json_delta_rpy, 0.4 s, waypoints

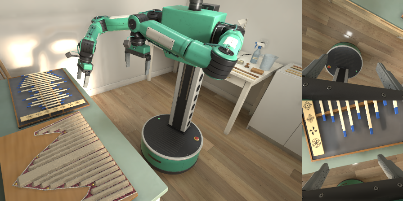R 593 -387 89, 28 -7 -96, -32 -95 -3, 110. L 499 -48 257, 0 0 -100, 0 -100 0, 110. Base. Camera 1116 455 628, -69 -45 -57, -59 80 8

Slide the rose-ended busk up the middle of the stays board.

{"right": {"position": {"x": 62.8, "y": 91.2, "z": 28.4}, "rotation": {"roll": -5.7, "pitch": -11.8, "yaw": 2.4}}, "left": {"position": {"x": -0.1, "y": -0.1, "z": 0.5}}}
